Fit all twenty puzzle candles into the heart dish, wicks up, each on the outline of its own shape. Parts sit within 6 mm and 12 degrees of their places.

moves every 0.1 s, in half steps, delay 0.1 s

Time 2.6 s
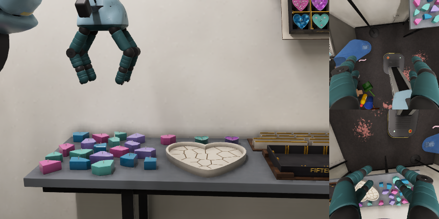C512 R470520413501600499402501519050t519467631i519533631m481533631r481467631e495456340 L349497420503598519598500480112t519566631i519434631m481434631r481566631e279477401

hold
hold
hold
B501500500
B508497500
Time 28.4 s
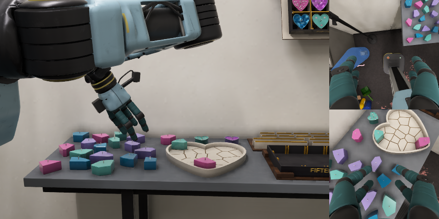C512 R472564478544586525549500413049t519467631i519533631m481533631r481467632e510496419 L368497452503598519598501481112t519566631i519434631m481434631r481566631e298477432

R359510543e384510572
R366518538501496502500
R391532532
R423544524503496501500
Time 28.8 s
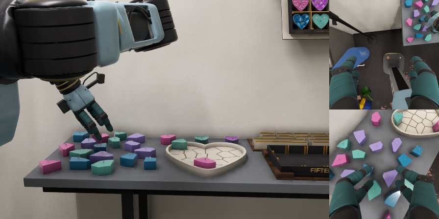C512 R448566486544587525550500413049t519467631i519533631m481533631r481467632e490498432 L368497452503598519598500481112t519566631i519434631m481434631r481566631e298477432

R459536514
R484520505
hold
hold
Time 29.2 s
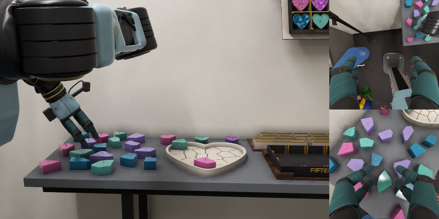C512 R440572488543586526551500414049t519467631i519533631m481533631r481467632e480502436 L368497452503598519598500481112t519566631i519434631m481434631r481566631e298477432

hold
hold
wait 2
R505500497
hold
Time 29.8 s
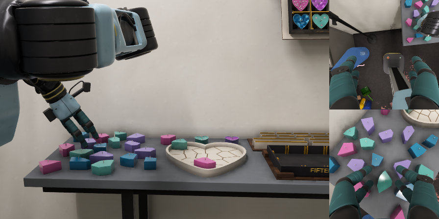C512 R440572488543586526551501414049t519467631i519533631m481533631r481467632e480502436 L368497452504598519598500481112t519566631i519434631m481434631r481566631e298477432

hold
hold
hold
R502516496500502500500
R502534496
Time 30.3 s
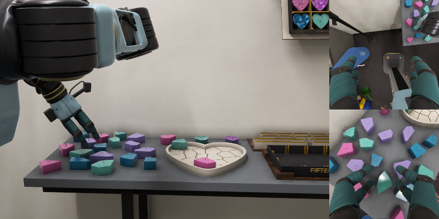C512 R441572488543586526551501414049t519467631i519533631m481533631r481467632e480502436 L368497452504598519598500481112t519566631i519434631m481434631r481566631e298477432

R501542494
R500538496
R501524497
R501512497
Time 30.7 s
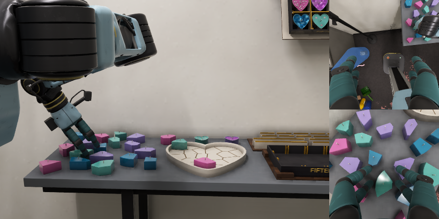C512 R441579488543586526550500414049t519467631i519533631m481533631r481467632e479505436 L368497452504598519598500481112t519566631i519434631m481434631r481566631e298477432

hold
hold
hold
Rm500493500r500507499
hold
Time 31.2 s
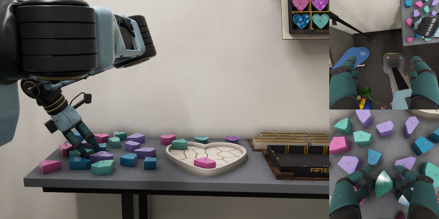C512 R441580488543586526551501414049t519467631i519533631m481533631r481467631e479506436 L368497452504598519598500481112t519566631i519434631m481434631r481566631e298477432

Rm500494500r500506500
hold
Rm500496500r500504500
Rm500495499r500506499
Rm500493499r500507499
Rm500492499r500508499
Rm500491498r500509498
Rm500490498r500510498
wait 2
R502486499
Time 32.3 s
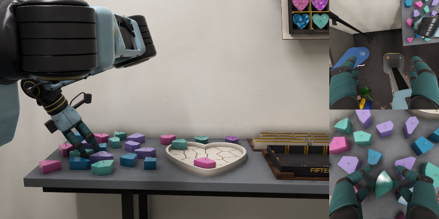C512 R441579488543586526551501414049t519467631i519533631m481527631r481474631e479506436 L368497452504598519598500481112t519566631i519434631m481434631r481566631e298477432

R502472499
R501452497
R505442497500502500500
R531442500500506500500
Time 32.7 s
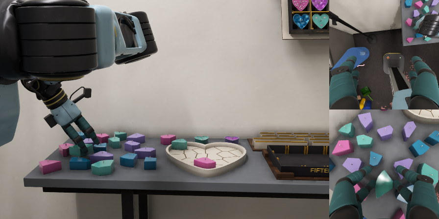C512 R441574488543586526551501414049t519467631i519533631m481527631r481474631e480504436 L368497452504598519598500481112t519566631i519434631m481434631r481566631e298477432

R560450505500510500500
R595464509500516500500
R621474510500520500500
R641484511500524500500
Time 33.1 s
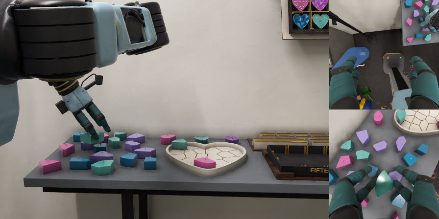C512 R451567489545586523545501411049t519467631i519533631m481527631r481474631e486500434 L367497452504598519598500480112t519566631i519434631m481434631r481566631e298477432

R653490511500526500500
R657496511500526500500
R660498511500526500500
R660500511500526500500
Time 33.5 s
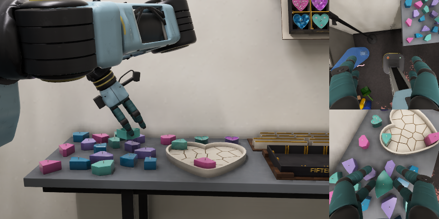C512 R473565492547587517533501406049t519467631i519533631m481527631r481474631e499499427 L368497452504598519598500480112t519566631i519434631m481434631r481566631e298477432

R657502511499526498500
R656500509501526497500
R656500509501526497500
R656500509502526499500
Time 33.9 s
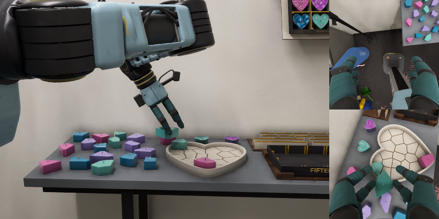C512 R504566494549587508516500401049t519467631i519533631m481527631r481474631e507500422 L368497452504598519598500481112t519566631i519434631m481434631r481566631e298477432

R655500507502526499500
R649504509502526499500
R637506512502524499500
R608510511501518497500
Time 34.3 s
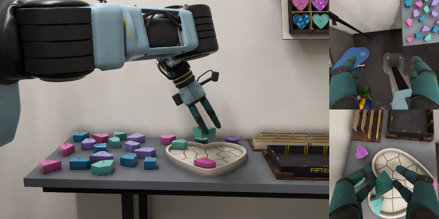C512 R530566496549587500501500400049t519467631i519533631m481527631r481474631e508502420 L368497452503598519598500481112t519566631i519434631m481434631r481566631e298477432

R578512508501512497500
R543508504
hold
hold
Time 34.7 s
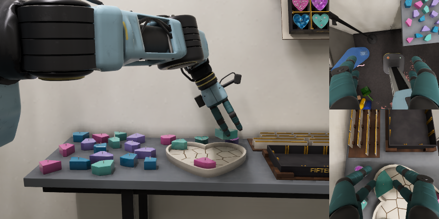C512 R543568498549587496493500400049t519467631i519533631m481527631r481474631e502507425 L368497452503598519598500481112t519566631i519434631m481434631r481566631e298477432

R499498498502500499500
hold
R498500497502500499500
hold
hold
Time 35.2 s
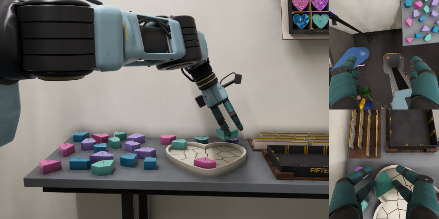C512 R543568498550587497493501400049t519467631i519533631m481527631r481474631e502507425 L368497452503598519598500481112t519566631i519434631m481434631r481566631e298477432

hold
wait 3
R495496496
hold
hold
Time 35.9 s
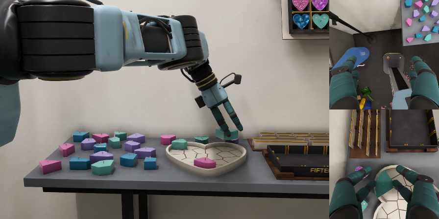C512 R543568498550586497493501400049t519467631i519533631m481527631r481474631e502507425 L368497452503598519598500481112t519566631i519434631m481434631r481566631e298477432

hold
R498518497
R499536498
R498542497
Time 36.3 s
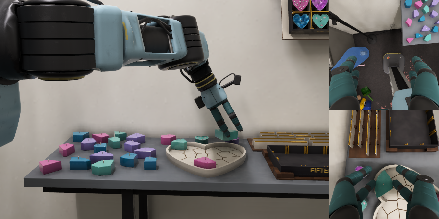C512 R543570498550587497493501400049t519467631i519533631m481527631r481474631e503507425 L368497452503598519598500481112t519566631i519434631m481434631r481566631e298477432

R497534499
R496526500
R497518502
R498512501
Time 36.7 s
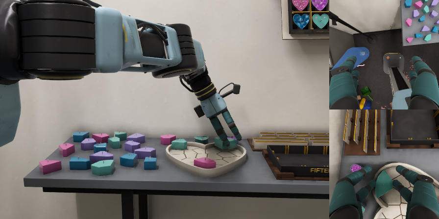C512 R543576499550587497493501400049t519467631i519533631m481527631r481474631e500511427 L368497452503598519598500481112t519566631i519434631m481434631r481566631e298477432

hold
hold
Rm500498499r500501499
Rm500497499
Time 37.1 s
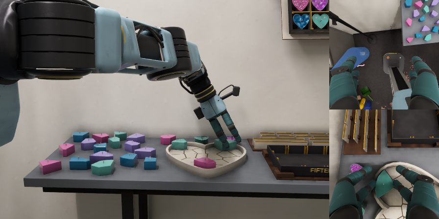C512 R543577499550587497493501400049t519467631i519533631m481527631r481474631e497512428 L368497452503598519598500481112t519566631i519434631m481434631r481566631e298477432

Rm500495498
Rm500502500r500494500
Rm500504500r500491500
Rm500506500r500490500
Rr500498500
Rm500501500r500502500
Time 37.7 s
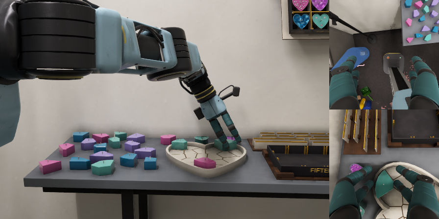C512 R543577499550587497493501400049t519467631i519533631m481531631r481466631e497512428 L368497452503598519598500481112t519566631i519434631m481434631r481566631e298477432

hold
hold
Rm500499500
Rr500501500
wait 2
R500486496
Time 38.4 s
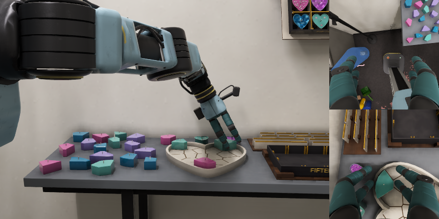C512 R543577499550586497493501400049t519467631i519533631m481532631r481468631e497512428 L368497452503598519598500481112t519566631i519434631m481434631r481566631e298477432

R499474494
R500460496
R495454496
R472450494
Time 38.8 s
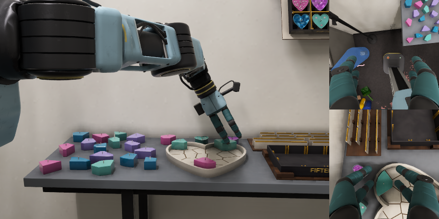C512 R543574499550586498493501400049t519467631i519533631m481532631r481468631e499510427 L368497452503598519598500481112t519566631i519434631m481434631r481566631e298477432

R445450487e532458480
R408458481e532458480
R383470478e518464487
R369482478498500501500
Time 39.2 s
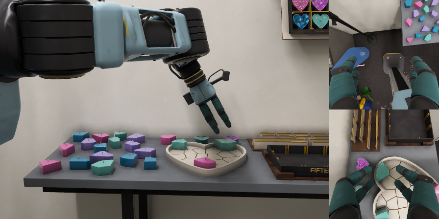C512 R533565498551586498494502400049t519467631i519533631m481531631r481468631e505503424 L368497452503598519598500480112t519566631i519434631m481434631r481566631e297477432

R364490478
R361496478498498501500
R362500475
R361508473
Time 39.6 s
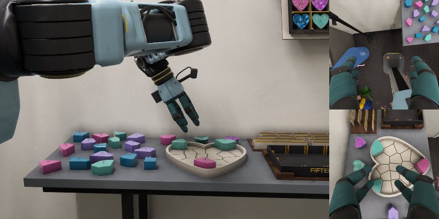C512 R510564494551586499495502400049t519467631i519533631m481531631r481468631e505500423 L368497452503598519598500481112t519566631i519434631m481434631r481566631e297477432

R367518474
R390538481
R422552487
R455542492
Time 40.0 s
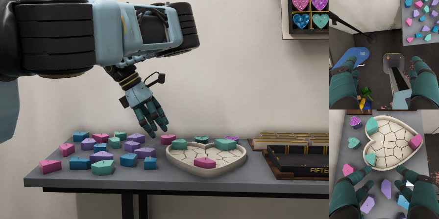C512 R489568491551586498495501400049t519467631i519533631m481531631r481468631e501501427 L368497452503598519598500481112t519566631i519434631m481434631r481566631e297477432

R481524495
hold
hold
hold
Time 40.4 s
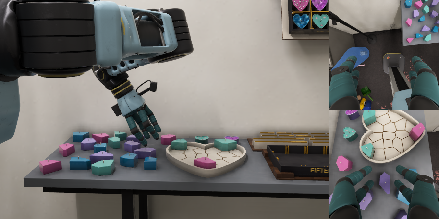C512 R485572490551586498494501400049t519467631i519533631m481531631r481468631e498503428 L368497452503598519598500480112t519566631i519434631m481434631r481566631e297477432

hold
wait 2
R503500498
hold
hold
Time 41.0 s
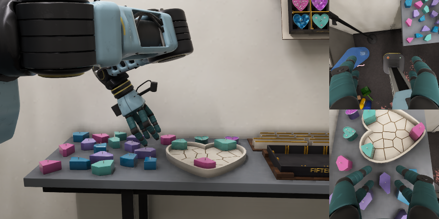C512 R486572490550586498495501400049t519467631i519533631m481531631r481468631e498503428 L368497452503598519598500481112t519566631i519434631m481434631r481566631e297477432

hold
hold
R498516497500498500500t500505500i500495500m500497500r500504500
R498532497
R497542495t500501500i500499500m500498500r500502500
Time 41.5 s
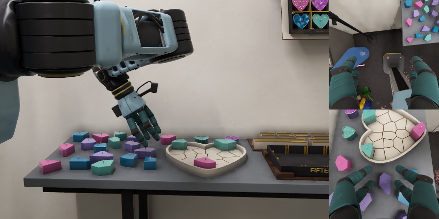C512 R486573490550586498495501400045t519469631i519531631m481530631r481470631e498504428 L368497452503598519598500481112t519566631i519434631m481434631r481566631e297477432

R497538495t500506499i500491498m500489498r500510498
Rt500501500i500499500m500499500r500501500
R501510497t500505500i500492499m500493499r500508499
R501502497t500499501i500502501m500504501r500497501
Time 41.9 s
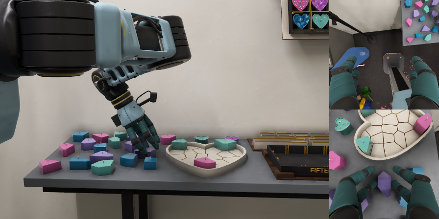C512 R485579490550586498495501400036t519473631i519526630m481525630r481475630e497507429 L368497452503598519598500481112t519566631i519434631m481434631r481566631e297477432

hold
Ri500504501
Rt500499500m500502500
Rm500492500r500507500
Rm500492500
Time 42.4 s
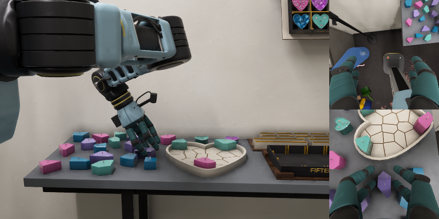C512 R485580490550586498495501400038t519473631i519527631m481528631r481473631e497507429 L368497452503598519598500481112t519566631i519434631m481434631r481566631e297477432

hold
Rm500496500
Rm500494499r500505499
Rm500492499r500508499
Rm500490498r500510498
Rm500489497r500511497
Rm500487496r500513496
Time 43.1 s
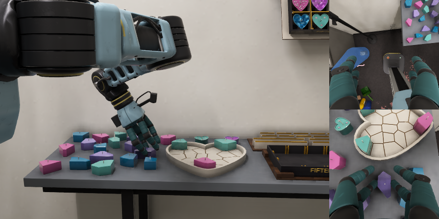C512 R485580490550586498495501400039t519472631i519528631m481521632r481479632e497507429 L368497452503598519598500481112t519566631i519434631m481434631r481566631e297477432

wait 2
R501486497
R500472500
R500454500
R502442499
R521440489500498500500
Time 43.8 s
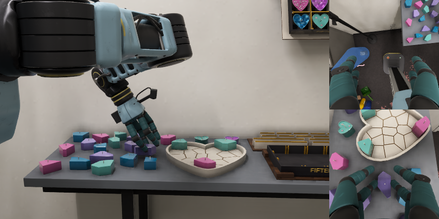C512 R485576490550586498495501400039t519472631i519528631m481521632r481479632e497505429 L368497452503598519598500481112t519566631i519434631m481434631r481566631e297477432

R546444479500496500500
R578460463500492500500
R600476452500490500500
R616490447500490500500
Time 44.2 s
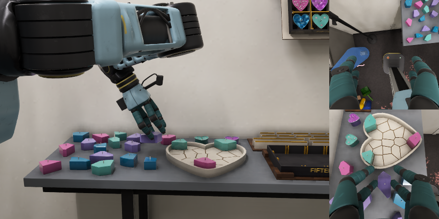C512 R491567488550586500498501400039t519472631i519528631m481521632r481479632e504500424 L367497452504598519598500480112t519566631i519434631m481434631r481566631e297477431

R617500449498490501500
R596510457498492501500e550494441
R570516468500494500500
R538514481
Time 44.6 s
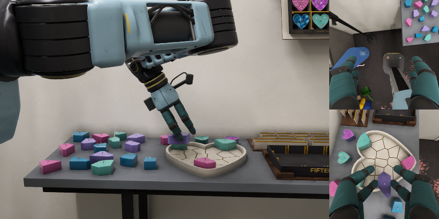C512 R510566480550587503504501400039t519472631i519528631m481521632r481479632e517499411 L368497452504598519598500480112t519566631i519434631m481434631r481566631e297477432

R515508491499498498500
hold
hold
R499498498
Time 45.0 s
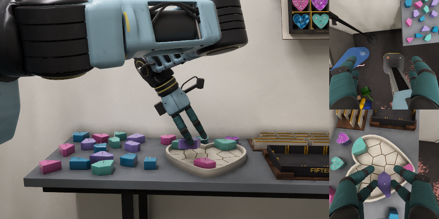C512 R515568478550587504506501400039t519472631i519528631m481521632r481479632e519499408 L368497452503598519598500481112t519566631i519434631m481434631r481566631e297477432

hold
R499508498
R498526497
R498538497
R500538496
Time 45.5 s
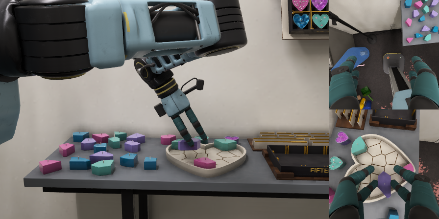C512 R515570478550586504506501400039t519472631i519528631m481521632r481479632e519500409 L368497452503598519598500480112t519566631i519434631m481434631r481566631e297477432

R500532496
R498524497
R498518497
hold
